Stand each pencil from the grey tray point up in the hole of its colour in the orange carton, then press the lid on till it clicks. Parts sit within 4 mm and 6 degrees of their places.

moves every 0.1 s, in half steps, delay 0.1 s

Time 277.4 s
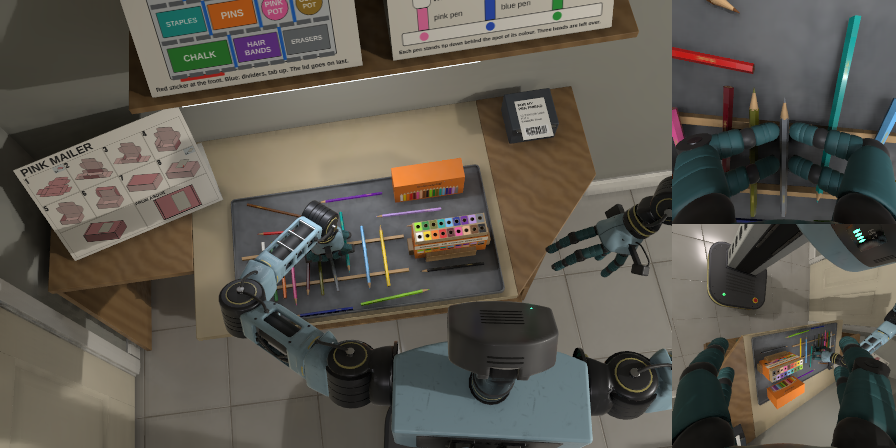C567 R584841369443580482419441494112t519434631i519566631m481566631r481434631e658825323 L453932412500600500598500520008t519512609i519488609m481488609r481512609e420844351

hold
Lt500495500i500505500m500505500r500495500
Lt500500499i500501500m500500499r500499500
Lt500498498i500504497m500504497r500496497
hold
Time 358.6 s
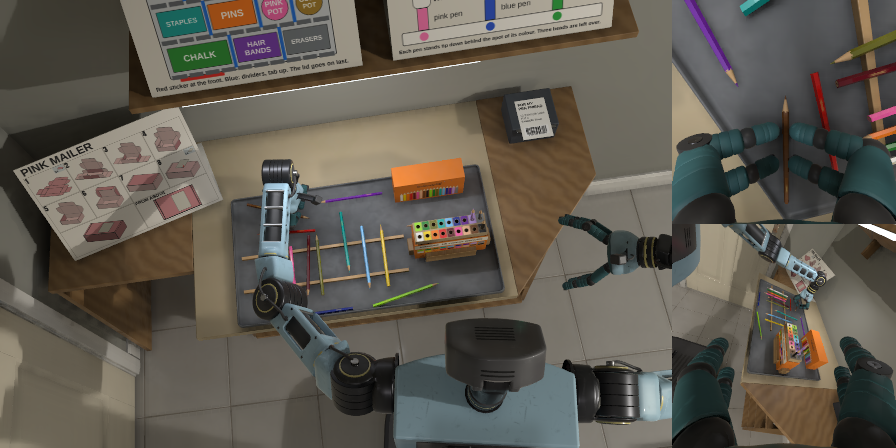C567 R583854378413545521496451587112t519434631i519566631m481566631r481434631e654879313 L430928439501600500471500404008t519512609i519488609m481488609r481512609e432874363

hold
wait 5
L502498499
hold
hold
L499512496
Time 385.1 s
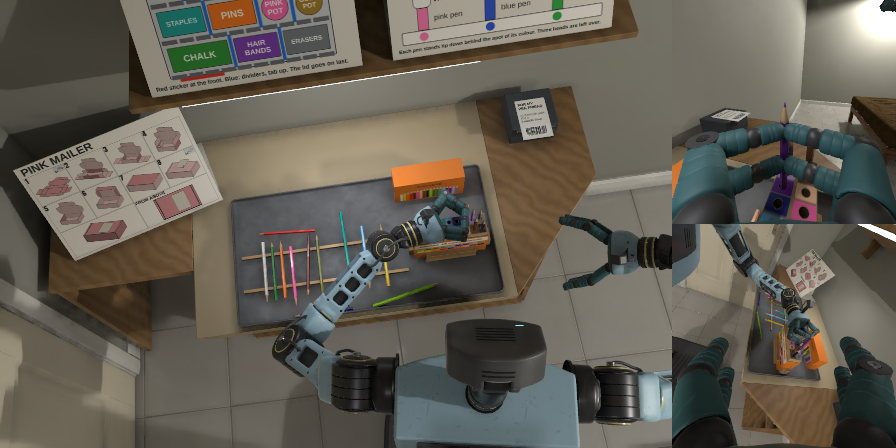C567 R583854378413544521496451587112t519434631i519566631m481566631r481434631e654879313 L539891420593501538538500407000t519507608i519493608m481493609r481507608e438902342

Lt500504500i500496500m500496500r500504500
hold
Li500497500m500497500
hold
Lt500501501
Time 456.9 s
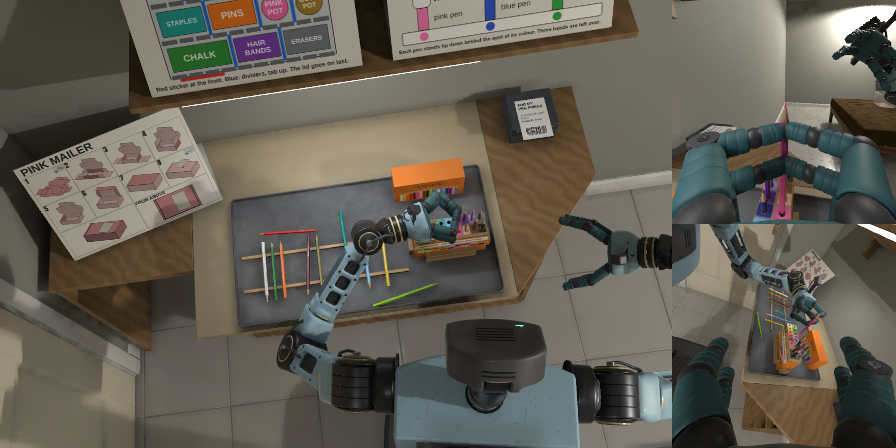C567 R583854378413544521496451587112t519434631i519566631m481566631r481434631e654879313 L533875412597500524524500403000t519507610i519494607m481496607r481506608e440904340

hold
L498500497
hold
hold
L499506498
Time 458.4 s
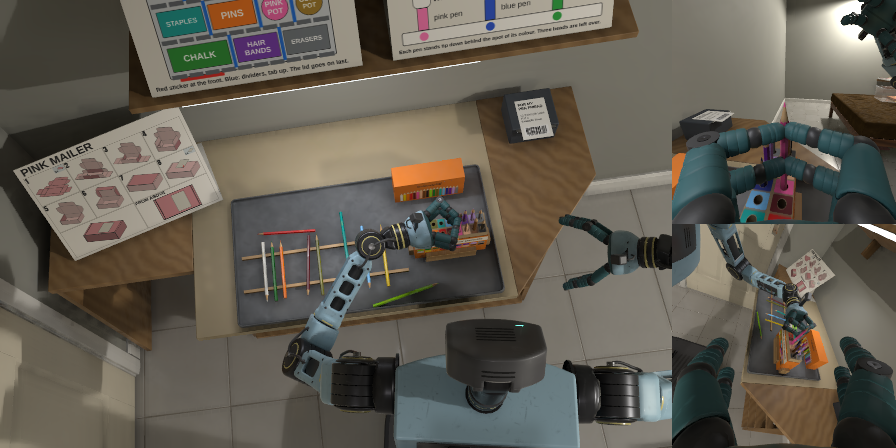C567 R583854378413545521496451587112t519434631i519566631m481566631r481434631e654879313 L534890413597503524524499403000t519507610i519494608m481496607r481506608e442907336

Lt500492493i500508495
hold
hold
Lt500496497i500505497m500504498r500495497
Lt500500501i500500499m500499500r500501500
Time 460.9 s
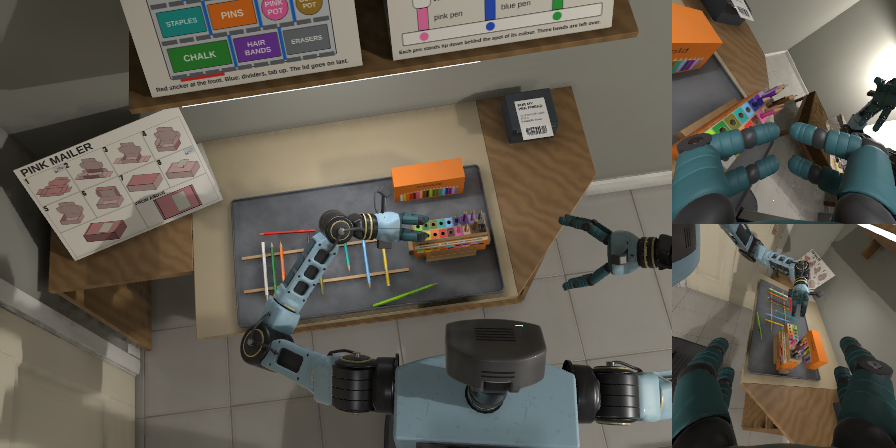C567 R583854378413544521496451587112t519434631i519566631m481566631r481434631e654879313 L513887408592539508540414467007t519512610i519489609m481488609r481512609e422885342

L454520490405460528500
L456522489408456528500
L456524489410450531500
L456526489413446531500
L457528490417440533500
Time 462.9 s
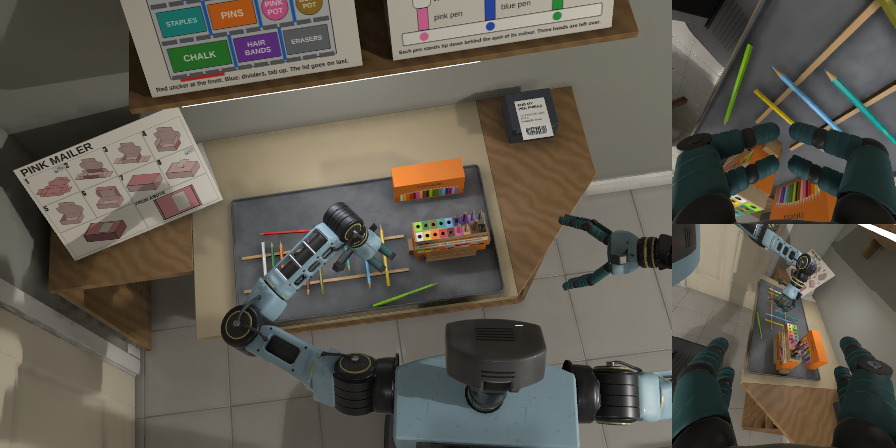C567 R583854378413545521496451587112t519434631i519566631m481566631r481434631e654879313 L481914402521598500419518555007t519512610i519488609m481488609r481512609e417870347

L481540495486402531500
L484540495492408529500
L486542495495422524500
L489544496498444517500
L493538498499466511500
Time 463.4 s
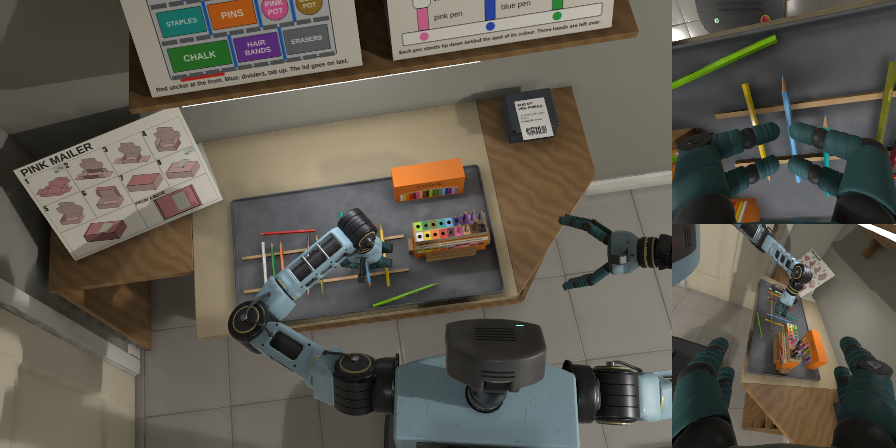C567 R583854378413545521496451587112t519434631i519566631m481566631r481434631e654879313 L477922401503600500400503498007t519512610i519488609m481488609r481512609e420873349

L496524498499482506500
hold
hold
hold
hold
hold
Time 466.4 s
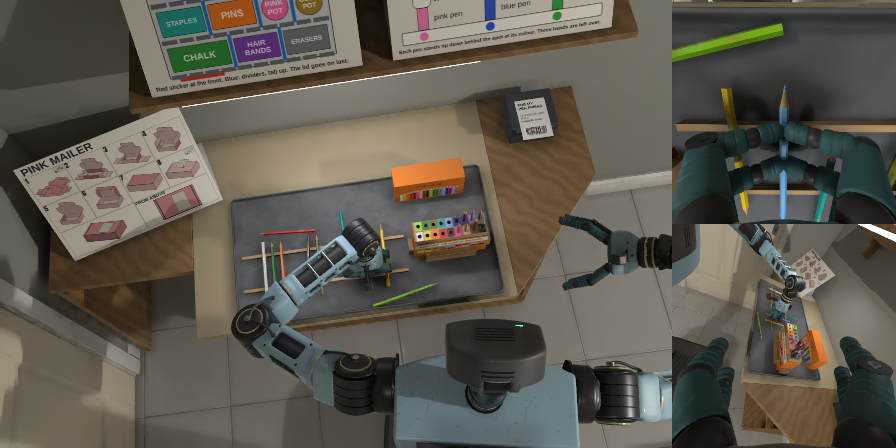C567 R583854378413545521496451587112t519434631i519566631m481566631r481434631e654879313 L476932400500600500400500490000t519507608i519493608m481493608r481507608e420876348

L499474498i500506496
L499464498t500496497m500506496r500494496
L499468498i500507495r500494495
Lm500507495r500493495
Lt500495496i500508494m500508494r500492494
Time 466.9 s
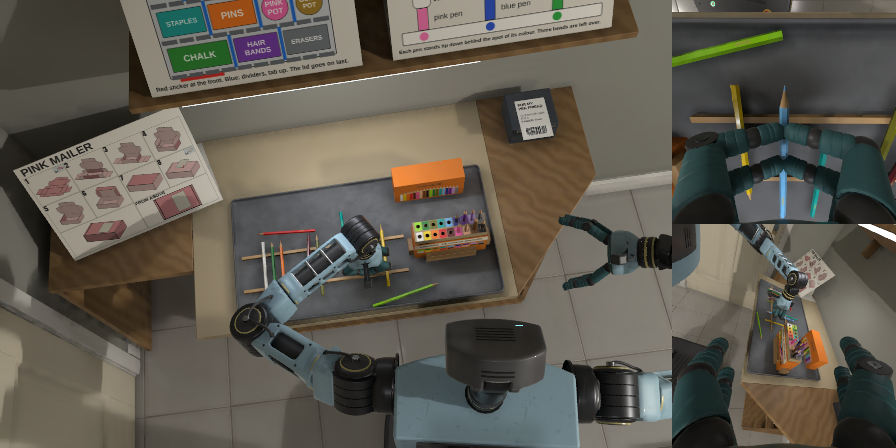C567 R583854378413545521496451587112t519434631i519566631m481566631r481434631e654879313 L476927400500600500400500490000t519507608i519493608m481493608r481507608e419874348

hold
Lt500494496i500509493
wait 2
L503480498502514496500
L507462500503530490500
L511446501506552485500
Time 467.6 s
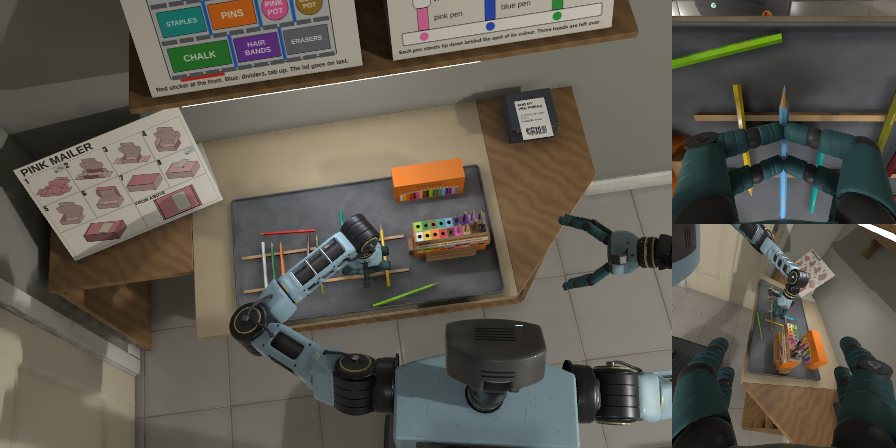C567 R583854378413545521496451587112t519434631i519566631m481566631r481434631e654879313 L476926400501600500400501492000t519507608i519493608m481493608r481507608e419874348

L515442503509570478500
L518442507512580476500
L522442509515586476500
L525442509519586475500
L529444508522586476500
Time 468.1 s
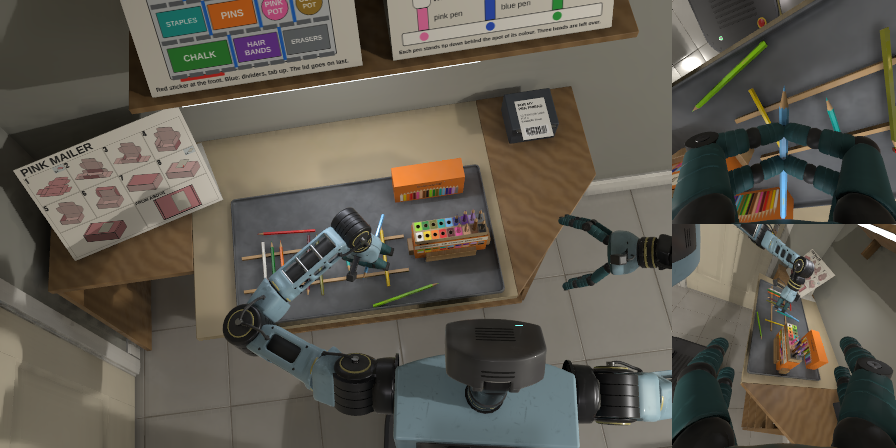C567 R583854378413544521496451587112t519434631i519566631m481566631r481434631e654879313 L480913401517599503411514544000t519507608i519493608m481493608r481507608e417869347

L530444510526586475500
L530446510529586475500
L530448510533584474500
L531448511536582475500
L533450510539580475500
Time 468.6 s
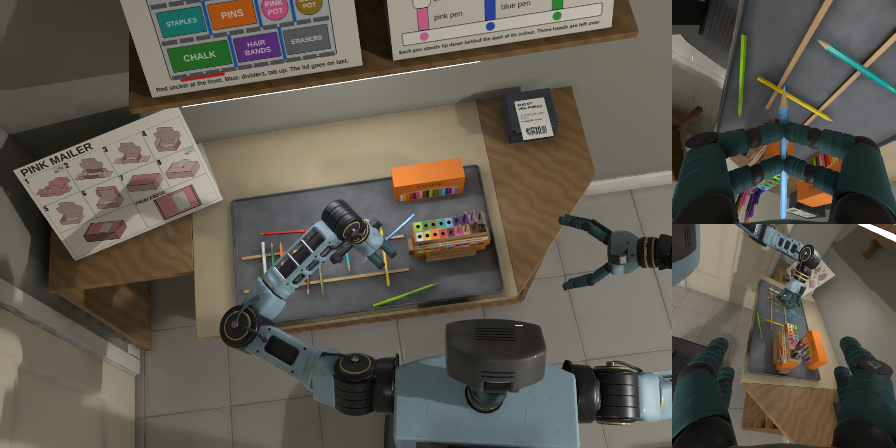C567 R583854378413545521496451587112t519434631i519566631m481566631r481434631e654879313 L487902404536593505455512589000t519507608i519493608m481493608r481507608e416868346

L534452512543580474500
L534452512547578476500
L534454514550576477500
L534456514553572477500
L535458513556570477500
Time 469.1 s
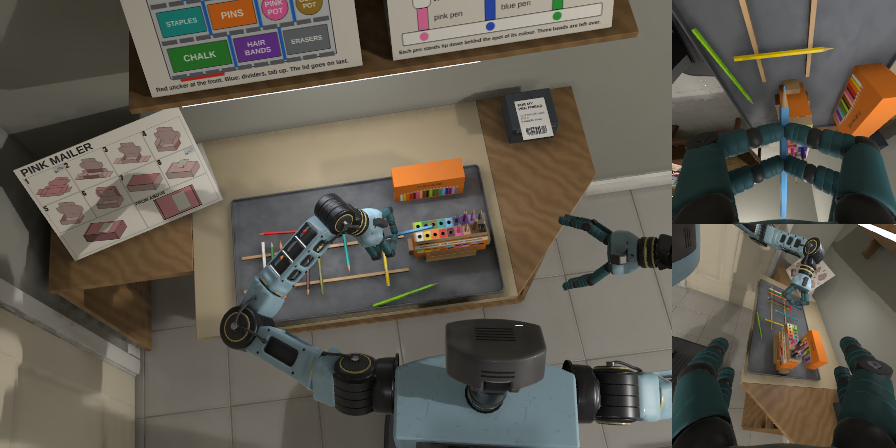C567 R583854378413545521496451587112t519434631i519566631m481566631r481434631e654879313 L495892407555583508509485598000t519507608i519493608m481493608r481507608e417869347

L535460513560566476500
L535460513564564478500
L535462513567562479500
L537462515570558479500
L538464514573556480500
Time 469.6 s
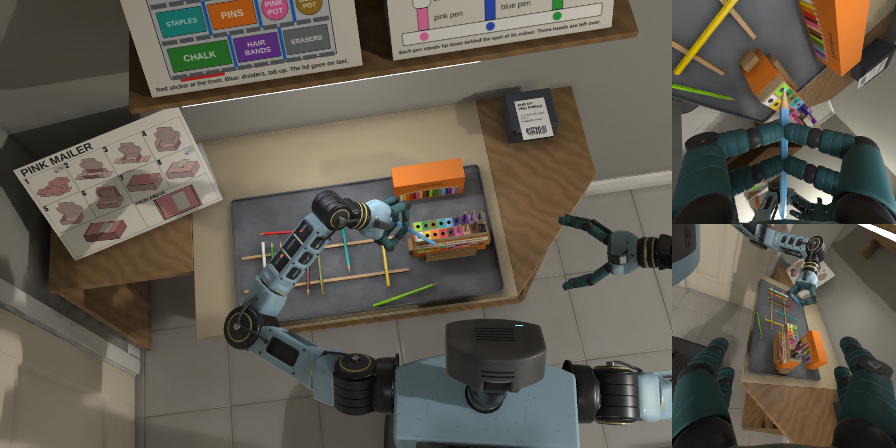C567 R583854378413545521496451587112t519434631i519566631m481566631r481434631e654879313 L503883410571570511545443569000t519507608i519493608m481493608r481507608e418872348

L540466512575552480500
L539466511578548480500
L539468511579544482500
L537470512582540482500
L538474514583536484500
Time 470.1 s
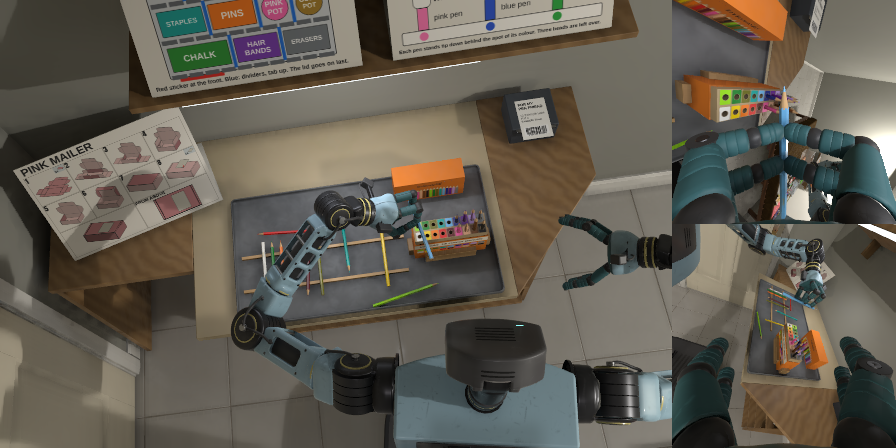C567 R583854378413545521496451587112t519434631i519566631m481566631r481434631e654879313 L511876413584552516551415511000t519507608i519493608m481493608r481507608e421878348

L538476514586532487500
L537478512589526487500
L536478510590522489500
L536480510591518491500
L536484510592514492500
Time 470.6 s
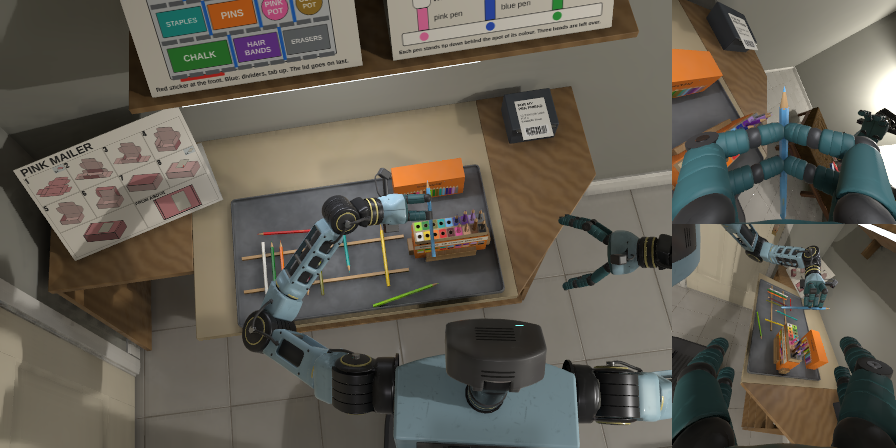C567 R583854378413545521496451587112t519434631i519566631m481566631r481434631e654879313 L519871416592532524540423449000t519507608i519493608m481493608r481507608e426886348

L535490509591510493500
L532494508592504495500
L530498507592500498500
L525504506586496500500
L521508504574494501500
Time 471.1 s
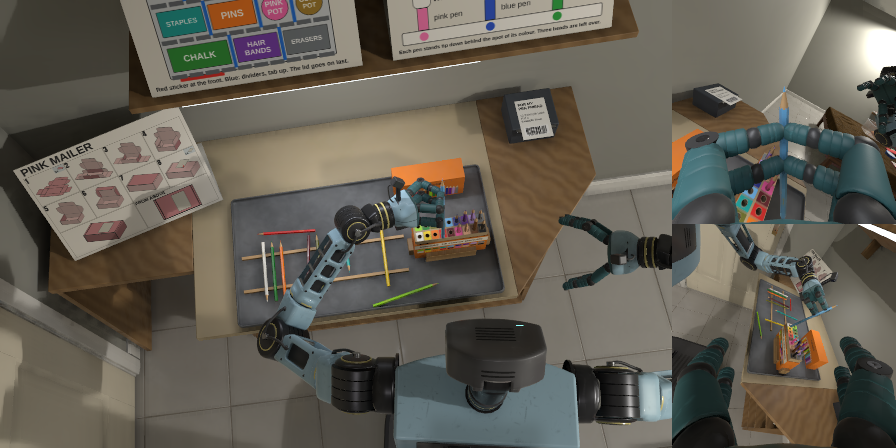C567 R583854378413545521496451587112t519434631i519566631m481566631r481434631e654879313 L526869418594511532534469411000t519507608i519493608m481493608r481507608e433896344

L515518503557494502500
L510522503538494501500
L504520502
hold
L499504498503500500500
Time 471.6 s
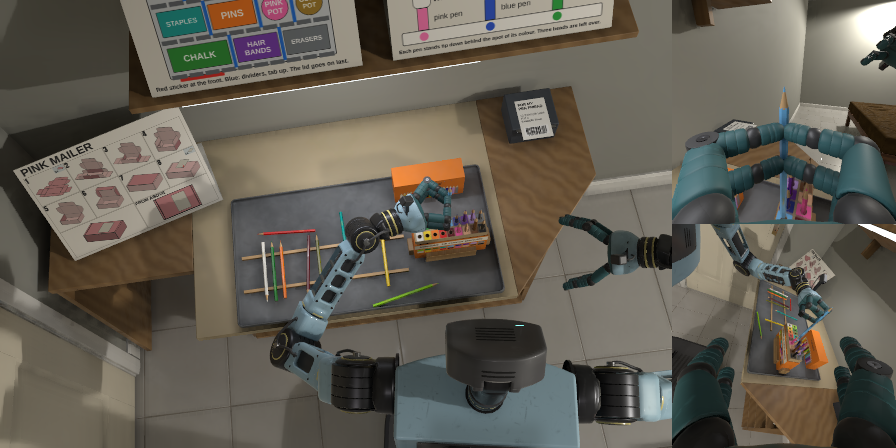C567 R583854378413545521496451587112t519434631i519566631m481566631r481434631e654879313 L529873419593500538538500407000t519506608i519493608m481493608r481507608e437902341

hold
hold
hold
L504504495
L504508492
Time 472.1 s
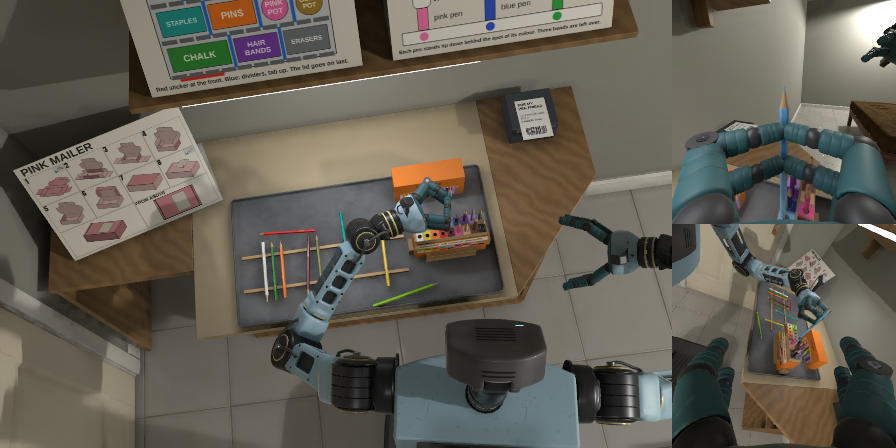C567 R583854378413544521496451587112t519434631i519566631m481566631r481434631e654879313 L529873419593500538538500407000t519506608i519493608m481493608r481507608e437902341

L504510492
L502510493
hold
hold
L499500498
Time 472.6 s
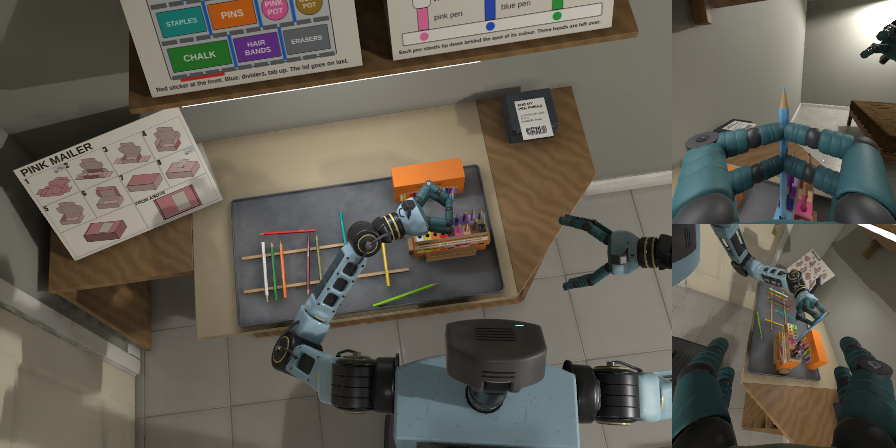C567 R583854378413544521496451587112t519434631i519566631m481566631r481434631e654879313 L530875418593500538538500407000t519507608i519493608m481493608r481507608e437902340

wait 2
L499506498
L498512497
L498518497
L498522497
L499530498
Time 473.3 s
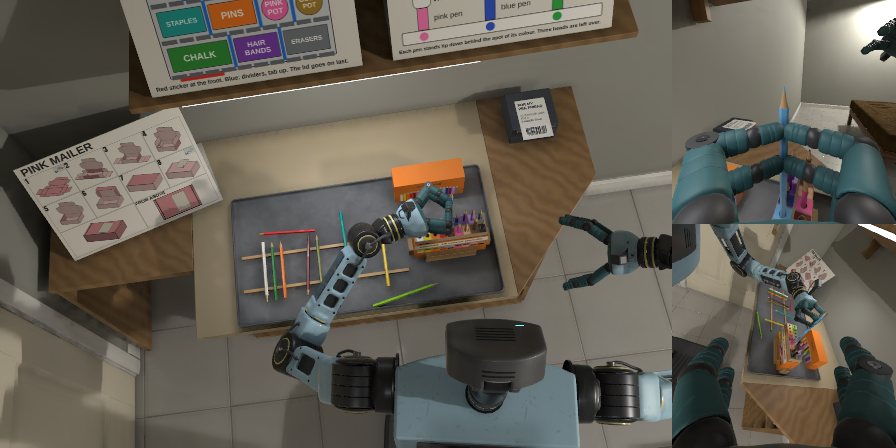C567 R583854378413544521496451587112t519434631i519566631m481566631r481434631e654879313 L529878418593500538538500407000t519507608i519493608m481493608r481507609e438903338

L499540498501500502500
L500556500500500503500
L502566499
L500562497
L500550497
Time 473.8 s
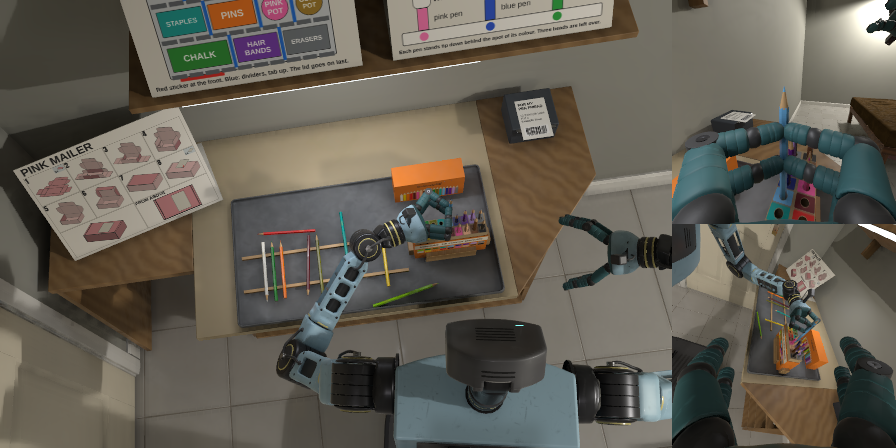C567 R583854378413545521496451587112t519434631i519566631m481566631r481434631e654879313 L530889418593501537537500407000t519507609i519493609m481493609r481507609e440907334

L499530496
hold
L499504498
hold
hold
hold
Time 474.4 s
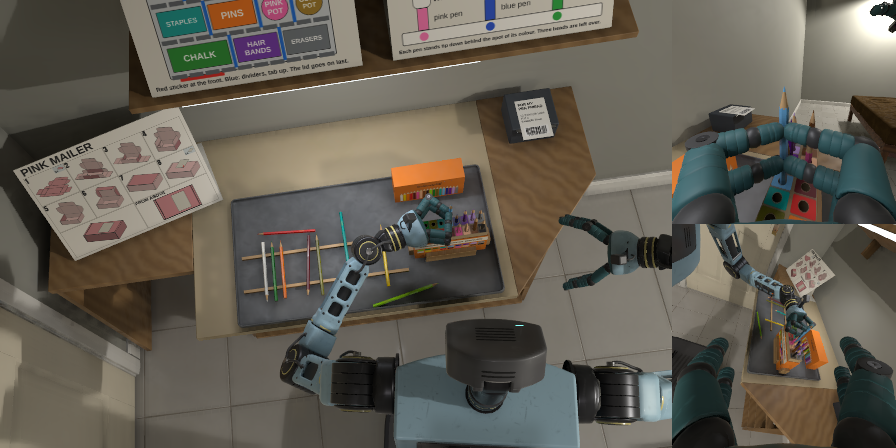C567 R583854378413544521496451587112t519434631i519566631m481566631r481434631e654879313 L530893418593501537537500407000t519507609i519493609m481493609r481507609e441908333

Lt500497498i500505496m500505497r500495497
Lt500501500i500501500m500499500r500499500
Lt500502500i500498500m500498500r500502500
Lt500504500i500496500m500496500r500504500
Lt500504500r500504500
Li500497500
Lr500502500
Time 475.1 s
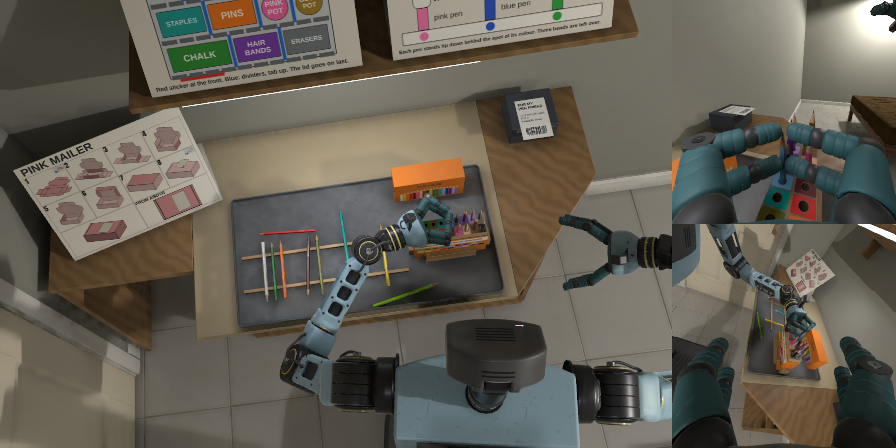C567 R583854378413544521496451587112t519434631i519566631m481566631r481434631e654879313 L530893418593501537537500407005t519511609i519489609m481489609r481510609e441908333

Lm500499500
L498498497
L495498496
L488486494493500500500
L480464493479502499500
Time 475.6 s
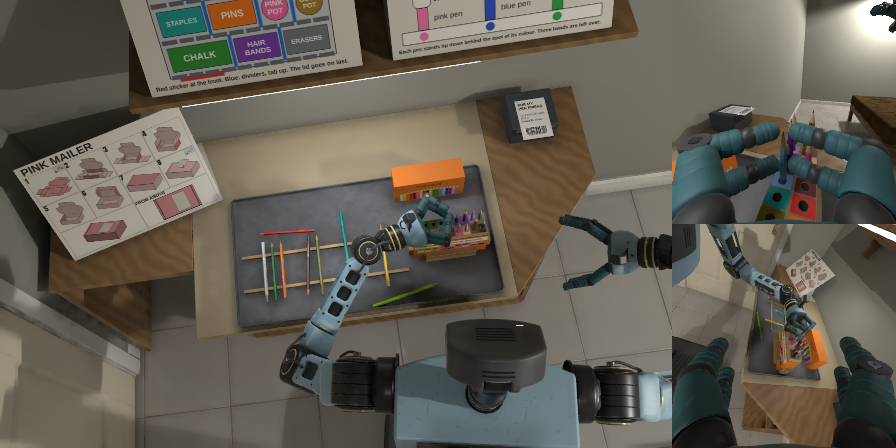C567 R583854378413544521496451587112t519434631i519566631m481566631r481434631e654879313 L529892418593501538538500407007t519512609i519488609m481488609r481512609e440907333

L466450488456500499500
L453448485432500497500
L441458482412496497500
L434470483402494497500
L428484482396488499500
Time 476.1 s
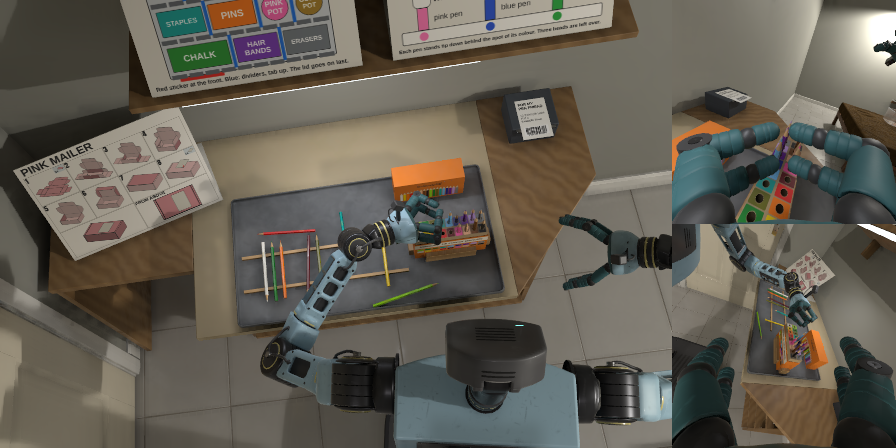C567 R583854378413544521496451587112t519434631i519566631m481566631r481434631e654879313 L521884416593515535538463415007t519512609i519488609m481488609r481512609e427895336

L424496483394482500500
L423506481396476502500
L421512480398472502500
L420516478400466504500
L420520478402460507500
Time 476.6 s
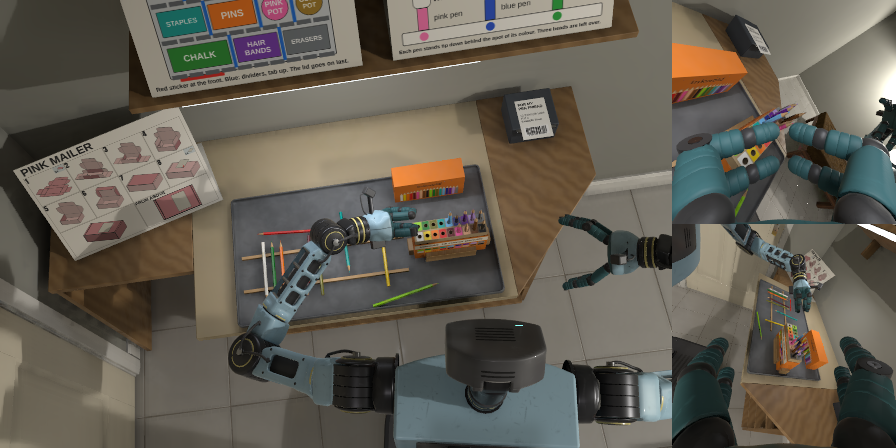C567 R583854378413544521496451587112t519434631i519566631m481566631r481434631e654879313 L506885412588538529546418467007t519512609i519488609m481488609r481512609e415879334

L420524478403456509500
L420526478406452509500
L420528478409446509500
L420530478413442511500
L421532480415438515500
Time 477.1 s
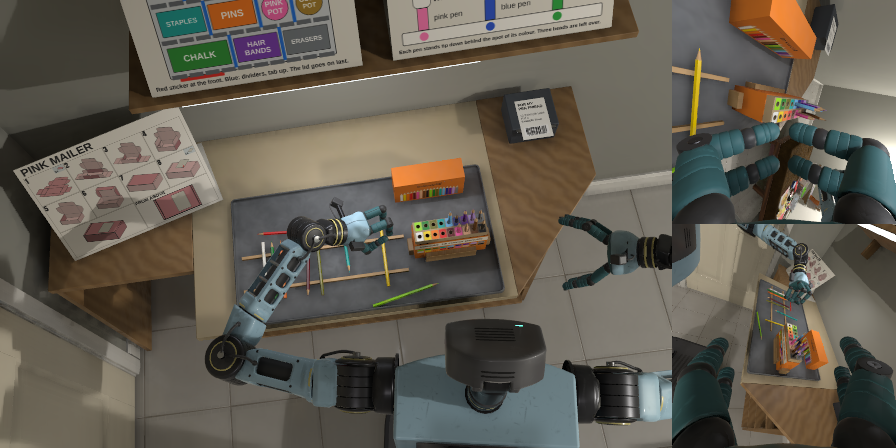C567 R583854378413544521496451587112t519434631i519566631m481566631r481434631e654879313 L489890408577560523549422540007t519512609i519488609m481488609r481512609e408862329

L421532483418434515500
L422534484422430517500
L425534482428426518500
L427536480431422518500
L427538478435418520500
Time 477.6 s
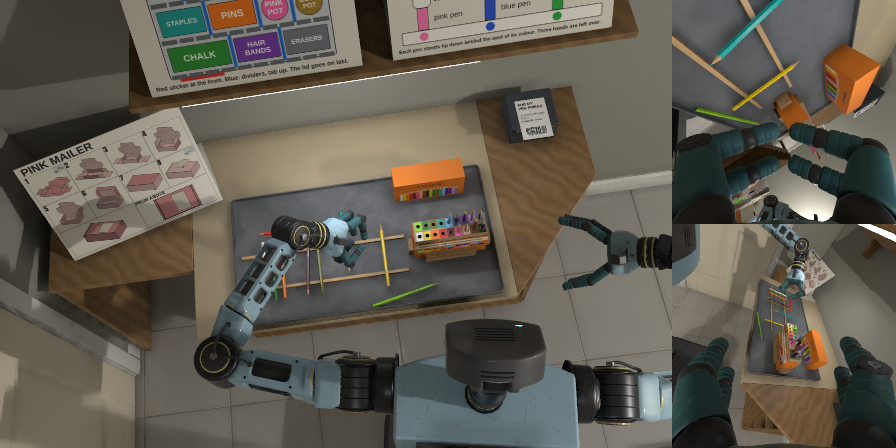C567 R583854378413545521496451587112t519434631i519566631m481566631r481434631e654879313 L473898405560578517521464591007t519512609i519488609m481488609r481512609e406852326

L429538479437416520500
L430540481441414522500
L431540482447410523500
L435540482451408525500
L437540480457406526500
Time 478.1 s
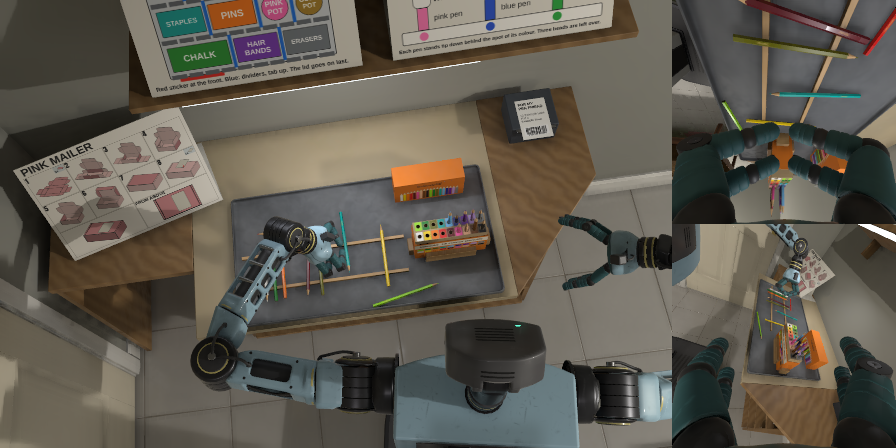C567 R583854378413545521496451587112t519434631i519566631m481566631r481434631e654879313 L458906401539591511463504593007t519512609i519488609m481488609r481512609e406849325

L441542482461404528500
L444544483466404528500
L446546486469402529500
L453546488476404528500
L461546492482408529500
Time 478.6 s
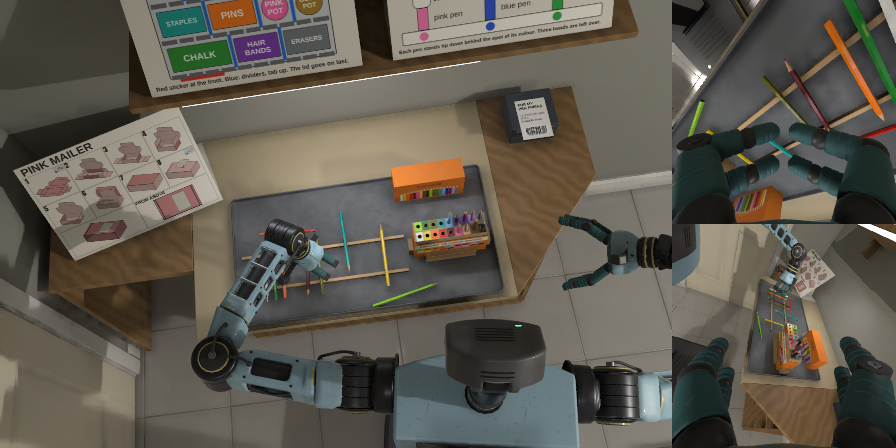C567 R583854378413545521496451587112t519434631i519566631m481566631r481434631e654879313 L445915398516599504412512546007t519512609i519488609m481488609r481512609e406853326

L471548492487422525500
L481548495492444519500
L489542496496466511500
L495526496
L498512497500494503500
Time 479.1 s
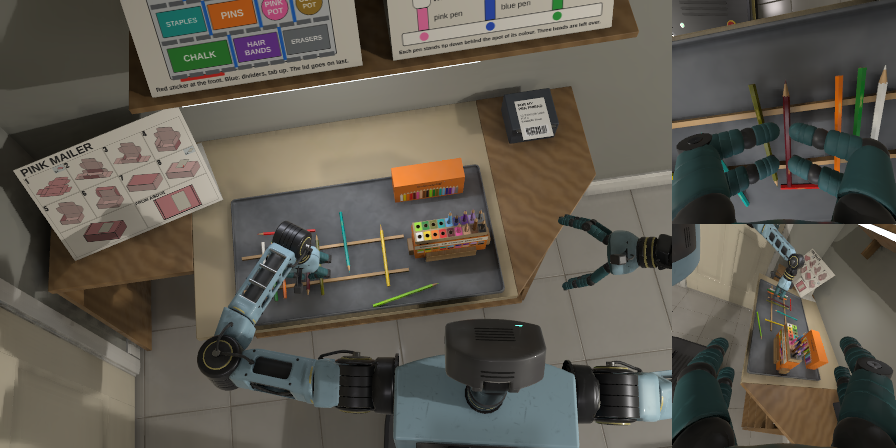C567 R583854378413545521496451587112t519434631i519566631m481566631r481434631e654879313 L440925397501600500400501503007t519512609i519488609m481488609r481512609e407860328

hold
hold
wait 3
L503498498
hold
hold
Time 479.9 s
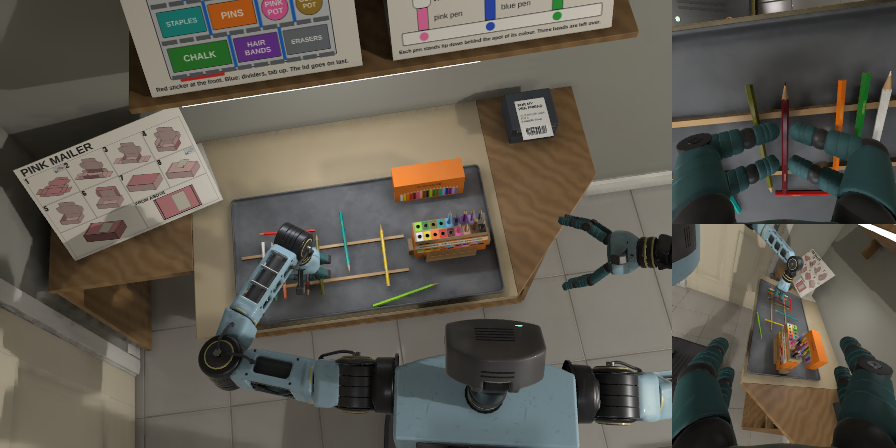C567 R583854378413545521496451587112t519434631i519566631m481566631r481434631e654879313 L440925397500600500400500501007t519512609i519488609m481488609r481512609e408861328

hold
hold
L498504494
L495510491
L497516492
L498520494
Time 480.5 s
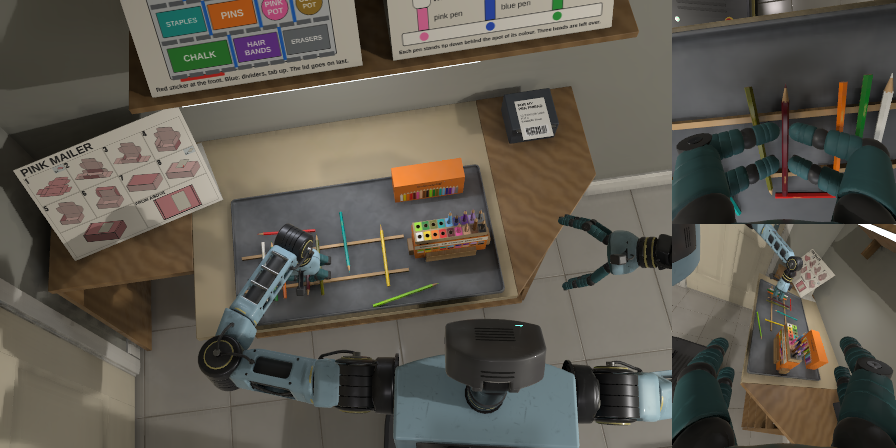C567 R583854378413545521496451587112t519434631i519566631m481566631r481434631e654879313 L439927396500600500400500501007t519512609i519488609m481488609r481512609e407860327

L500524497
L500524497
L499522498
L499516498
L500510497
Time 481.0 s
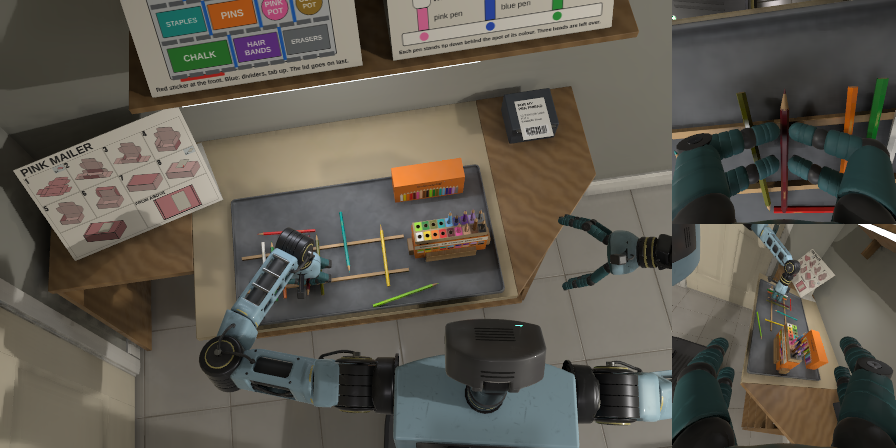C567 R583854378413545521496451587112t519434631i519566631m481566631r481434631e654879313 L439931396500600500400500501007t519512609i519488609m481488609r481512609e408862328

hold
hold
hold
Lt500495500i500505500m500505500r500495500
hold
Lt500495500m500505500r500495500
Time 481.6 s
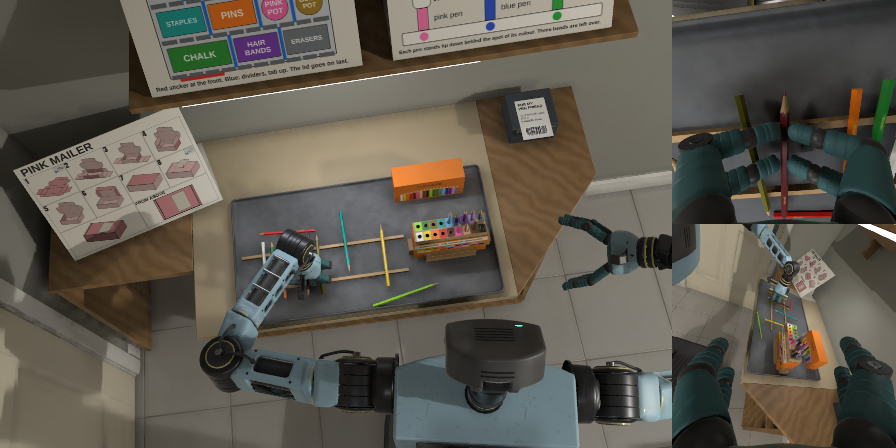C567 R583854378413545521496451587112t519434631i519566631m481566631r481434631e654879313 L439932396500600500400500501001t519509609i519491609m481491609r481509609e408862328

Lt500500499i500500499m500500499r500500499
Lt500499498i500504497m500503497r500497497
hold
Lt500498499m500504498r500496498
Li500502499m500502499
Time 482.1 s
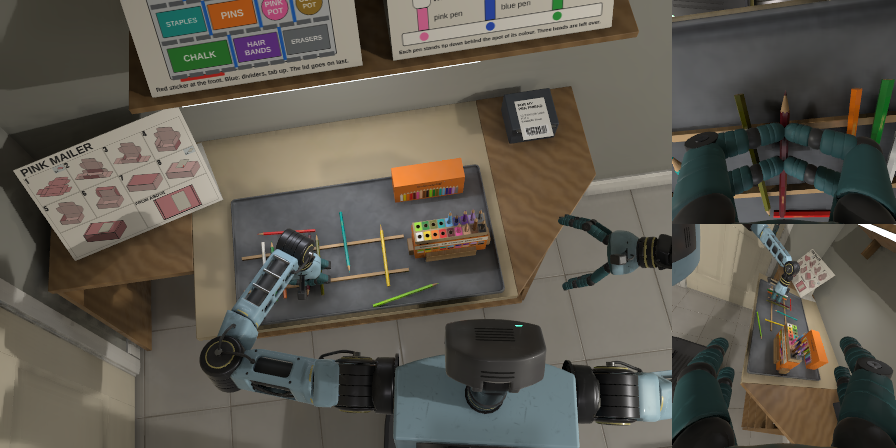C567 R583854378413545521496451587112t519434631i519566631m481566631r481434631e654879313 L439932396500600500400500501000t519508608i519493608m481493608r481507608e408862328

Li500503499m500503499
L500498500500498500500t500497499i500503498r500496498
Li500504497m500504497
L500492500t500497498i500505497m500505497r500495497
L499486498t500497497i500506496r500495496
L500472497t500496497m500506496r500494496
L500464497i500507495m500507495r500493495
L499468498
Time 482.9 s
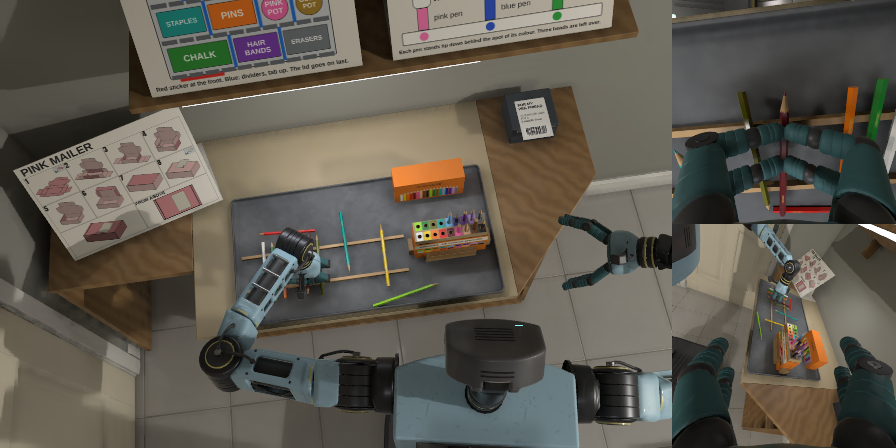C567 R583854378413545521496451587112t519434631i519566631m481566631r481434631e654879313 L439929396500600500400500501000t519507608i519493608m481493608r481507608e407860327

Lt500495496i500508494m500508494r500492494
hold
hold
hold
L504486499502518499500
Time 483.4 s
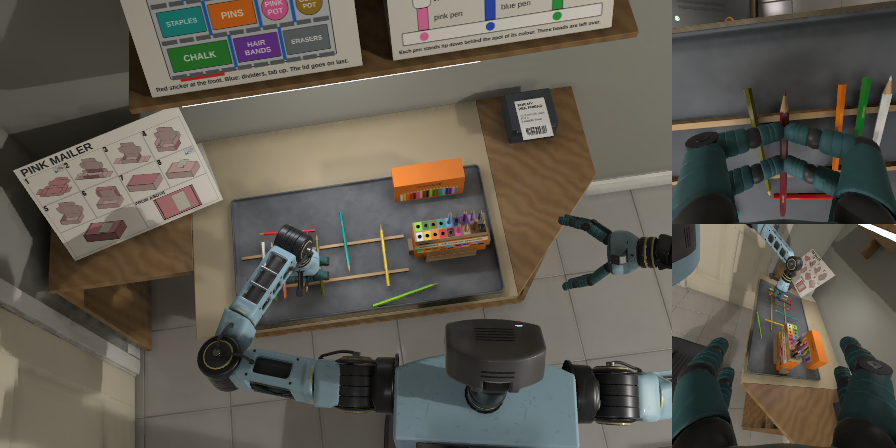C567 R583854378413545521496451587112t519434631i519566631m481566631r481434631e654879313 L439926396500600500400500500000t519507608i519493608m481493608r481507608e407859327

L509472498502538496500
L512462499504560495500
L516462498504578492500
L521464501505588491500
L525464503507594490500
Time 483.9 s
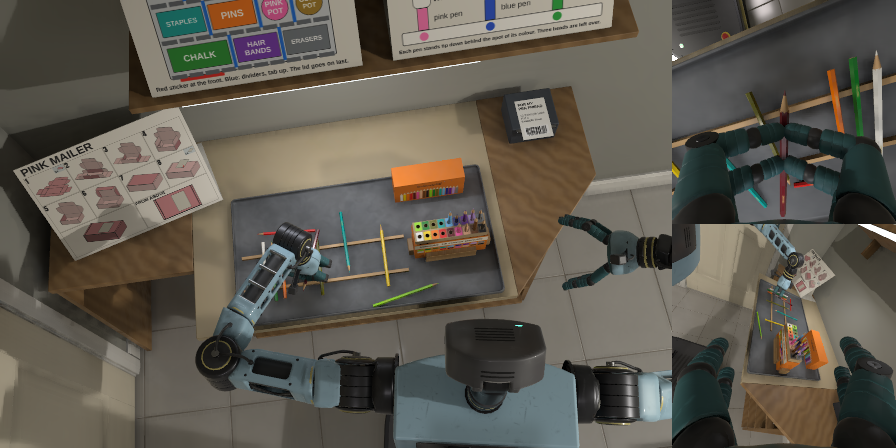C567 R583854378413545521496451587112t519434631i519566631m481566631r481434631e654879313 L441921396504600501406503534000t519507608i519493608m481493608r481507608e407856327

L528464504510596490500
L531464504511598489500
L535464503514598489500
L538464504515598491500i500509493
L539466505518596491500
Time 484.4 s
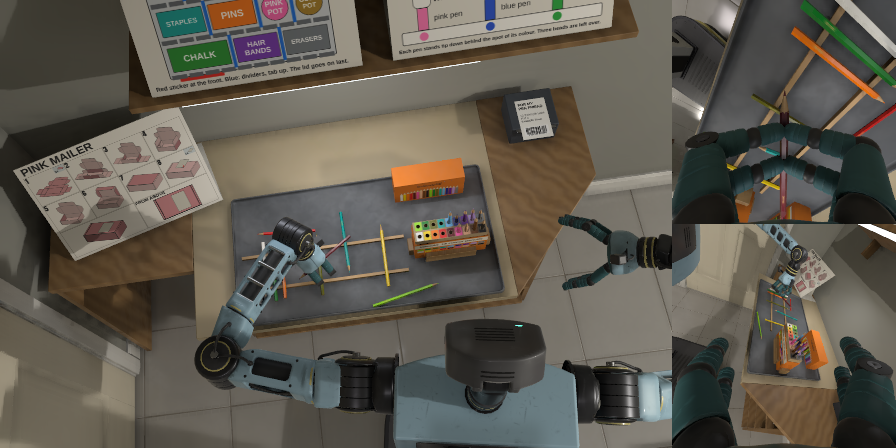C567 R583854378413545521496451587112t519434631i519566631m481566631r481434631e654879313 L448913397512599503450504586000t519507608i519493608m481493608r481507608e407856327

L542468505520596490500
L545466506521596489500
L546466507524594489500
L548464506529594488500
L549464508531592488500
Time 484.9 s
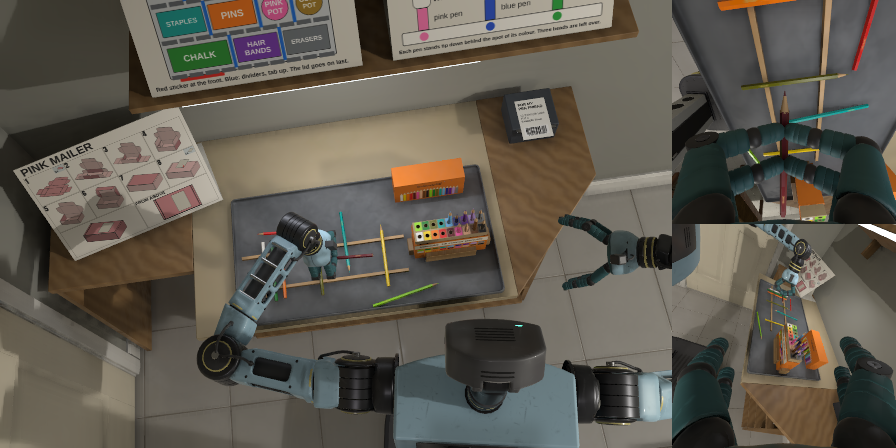C567 R583854378413545521496451587112t519434631i519566631m481566631r481434631e654879313 L457907399522597506515491598000t519507608i519493608m481493608r481507608e408859329

L550464509534590489500
L553464510535590490500
L554462511538588491500
L556462510541588488500
L559462510544584489500
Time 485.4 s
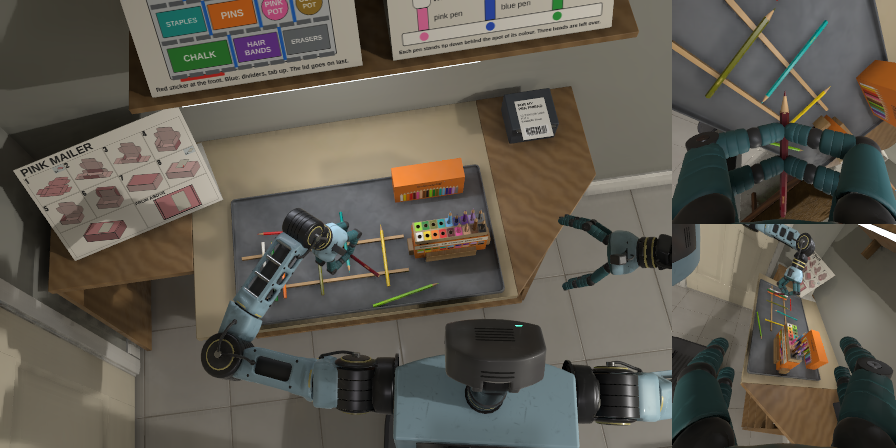C567 R583854378413545521496451587112t519434631i519566631m481566631r481434631e654879313 L468899401534593511569467565000t519507608i519493608m481493608r481507608e409864332

L562464508546582487500
L565462508550580487500
L567460509553576487500
L570460509557574486500
L574458511560570486500
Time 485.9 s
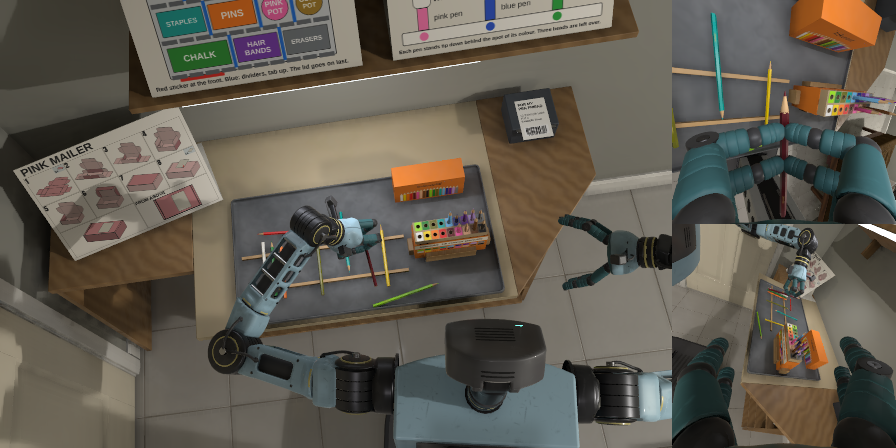C567 R583854378413545521496451587112t519434631i519566631m481566631r481434631e654879313 L482891404550585517586449504000t519507608i519493608m481493608r481507608e412869336

L577458511563566487500
L579456510566560484500
L580456509568554483500
L583456509569548482500
L584456511573542480500e531552511
